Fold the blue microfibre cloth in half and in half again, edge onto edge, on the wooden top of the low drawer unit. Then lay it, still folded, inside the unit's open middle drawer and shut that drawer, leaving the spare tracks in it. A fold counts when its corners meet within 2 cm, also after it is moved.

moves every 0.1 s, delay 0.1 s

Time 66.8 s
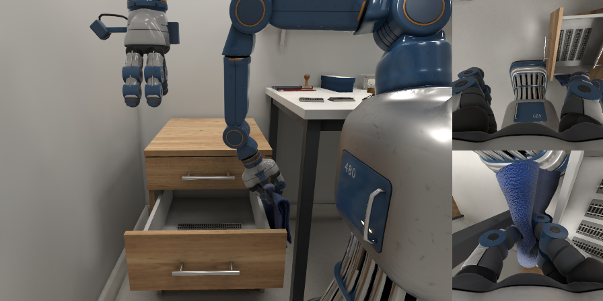C517 R530596446550587502413550497003t500485617i518509620m487511621e511474432 L466512370500600500497500600115t500572616i515429617m485429617e532427342

R469516500
R470518500
R471520500
R473521499500501501500
R474521499500501502500
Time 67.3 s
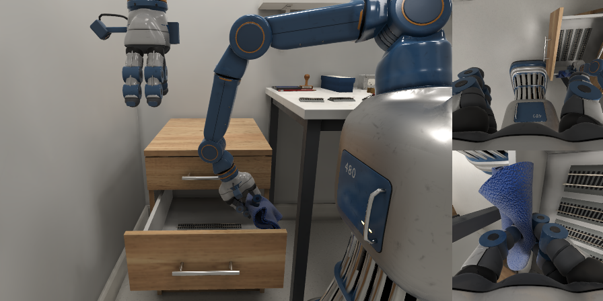C517 R512607445550586502414550497002t500485617i518509620m487511621e511489431 L466512370500600500497500600115t500572616i515429617m485429617e532427342

R474521499500500504500
R474522500499500507500
R475521500499500510500
R476519500500500511500
R475517499500500512500
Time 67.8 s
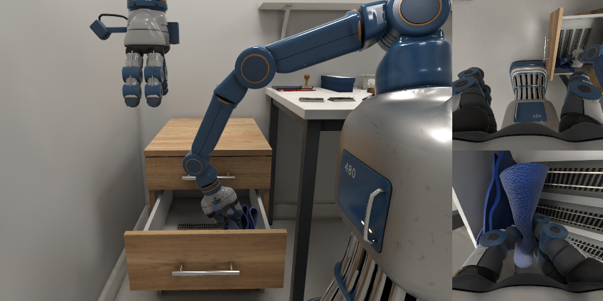C517 R499618445544590501410544497002t500485617i518509620m487511621e515505431 L466512370500600500497500600115t500572616i515429617m485429617e532427342

R475515500500500512500
R476511500500500509500
R477507500500500506500
R483504500
R489502500
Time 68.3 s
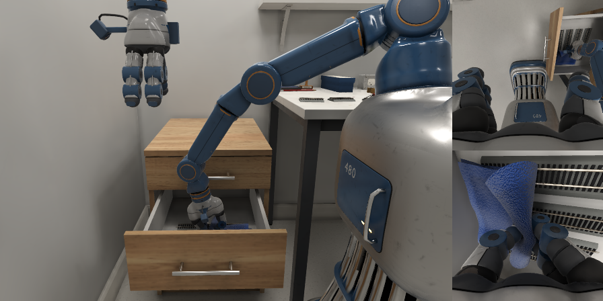C517 R484626444526597501403526497002t500486617i518509620m487512621e519515432 L466512370500600500497500600115t500572616i515429617m485429617e532427342

R495501500500500501500
hold
hold
hold
hold
R499499500
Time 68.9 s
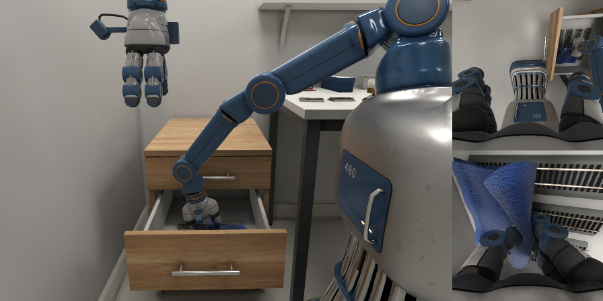C517 R481627444524597501403524497002t500486617i518509620m487512621e521519431 L466512370500600500497500600115t500572616i515429617m485429617e532427342

R498498500t500509494i498494497m498492496
R498498500t500496498i498508499m498505498
R498498500t500483500i497518498m498515498
R498498500t500482499i497520498m499517497
R498498500t500483499i498520497m500519497
